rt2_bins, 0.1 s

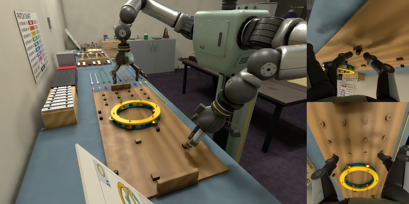R 506 -191 938, 0 0 -100, -100 9 0, 100, tips 0 -60 145, 23 100 131, 0 58 147, -23 103 129. L 446 302 865, 30 -39 -87, 76 64 -2, 26, tips 0 23 145, 23 -102 129, 0 -21 146, -23 -102 129. Base. Camera 769 685 1239, -39 -81 -43, -90 44 0

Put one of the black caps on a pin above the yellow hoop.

0 128 128 128 128 128 128 52 128 128 128 128 128 128 128 128 128 128 128 128 128 128 127 128 128 128 202 128 128 128 128 128 128 128 128 128 128 128 128 128 128 128
